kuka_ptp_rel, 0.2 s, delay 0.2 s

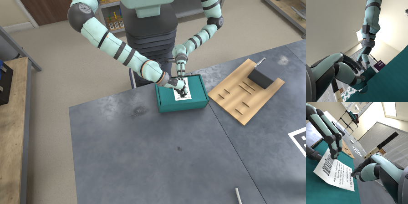R joints 94 36 -106 80 37 -1 61, 585 31 859, 17 29 -94, 48 81 34, 0, tips 10 42 103, 17 39 104, 2 43 106. L joints 27 31 -59 103 -67 -62 128, 502 50 863, 90 -26 -36, -35 9 -93, 16, tips 13 -24 105, 17 -53 105, 3 -53 105. Torso joints 227. Base. Camera 928 -170 1483, -47 9 -88, 22 97 -2

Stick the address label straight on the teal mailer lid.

R: PTP_REL {A1 -0.16, A2 -0.92, A3 -0.63, A4 -1.20, A5 0.04, A6 0.79, A7 -0.10}
R: SET_thumb({thumb_x 0.0, thumb_y 3.0, thumb_z -1.0})
R: SET_index({index_x -0.3, index_y -1.9, index_z -0.8})
L: GRIP(16.2)
L: SET_thumb({thumb_x 0.9, thumb_y 0.1, thumb_z -1.0})
